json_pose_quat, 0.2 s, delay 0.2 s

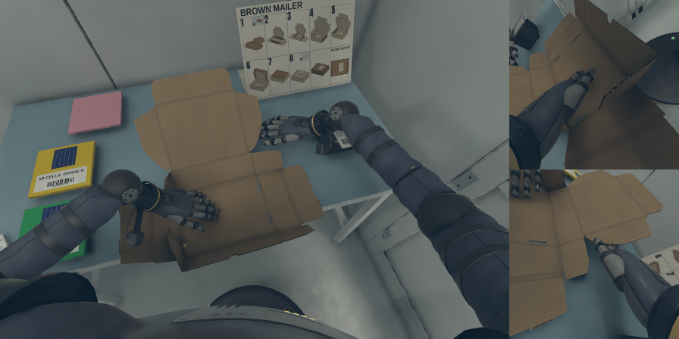R 596 -31 840, 4 12 -99, 27 96 12, 28, tips 56 104 74, 26 140 101, 4 154 102, -18 145 97, -40 122 85. L 326 243 815, -7 23 -97, -35 90 24, 30, tips 56 -104 74, 26 -143 97, 4 -155 101, -18 -145 98, -39 -123 85. Base. Head 7 58. Camera 115 7 1475, 52 6 -85, 12 -99 0
{"right": {"position": [0.596, -0.031, 0.840], "rotation": [0.011, 0.137, 0.989, 0.062], "gripper": 0.028, "thumb": [0.056, 0.104, 0.074], "index": [0.026, 0.140, 0.101], "middle": [0.004, 0.154, 0.102], "ring": [-0.018, 0.145, 0.097], "little": [-0.040, 0.122, 0.085]}, "left": {"position": [0.326, 0.243, 0.815], "rotation": [0.011, 0.182, -0.976, -0.121], "gripper": 0.030, "thumb": [0.056, -0.104, 0.074], "index": [0.026, -0.143, 0.097], "middle": [0.004, -0.155, 0.101], "ring": [-0.018, -0.145, 0.098], "little": [-0.039, -0.123, 0.085]}, "base": [0.000, 0.000, 0.000], "head": [0.119, 1.018]}

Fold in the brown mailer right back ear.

{"right": {"position": [0.617, -0.083, 0.838], "rotation": [0.003, 0.047, 0.999, -0.005], "gripper": 0.029, "thumb": [0.056, 0.103, 0.074], "index": [0.026, 0.144, 0.096], "middle": [0.005, 0.154, 0.102]}, "left": {"position": [0.322, 0.251, 0.803], "rotation": [0.030, 0.182, -0.969, -0.163], "gripper": 0.015, "thumb": [0.056, -0.103, 0.075], "index": [0.027, -0.143, 0.098], "middle": [0.003, -0.130, 0.121], "ring": [-0.018, -0.144, 0.098], "little": [-0.040, -0.123, 0.084]}}
